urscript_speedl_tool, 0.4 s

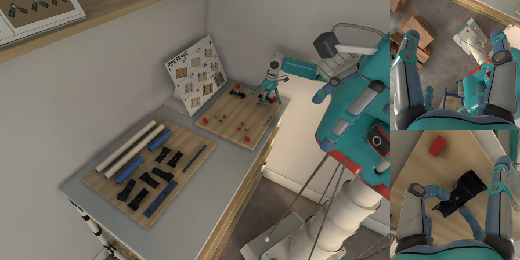R 387 751 1018, -1 100 0, -56 0 -83, 25, tips 0 -20 112, 80 0 121, 0 19 111, -75 0 122. L 238 223 240, 0 100 0, -51 0 86, 126, tips 0 73 123, 73 0 123, 0 -73 123, -73 0 123. Base. Camera 1616, 0 70 72, 100 0 0

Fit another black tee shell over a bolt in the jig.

speedl(in_tool([0.002, 0.002, 0.027, 0.00, 0.00, 0.00]), a=5) # right
rq_move(235) # right
set_thumb([0.000, 0.000, 0.000]) # right
set_index([0.000, 0.000, 0.000]) # right
set_middle([0.000, 0.000, 0.000]) # right
set_ring([0.000, 0.000, 0.000]) # right
speedl(in_tool([0.000, 0.000, 0.000, 0.00, 0.00, 0.00]), a=5) # left
rq_move(0) # left
set_thumb([0.000, 0.000, 0.000]) # left
set_index([0.000, 0.000, 0.000]) # left
set_middle([0.000, 0.000, 0.000]) # left
set_ring([0.000, 0.000, 0.000]) # left
set_base([0.000, 0.000, 0.000])
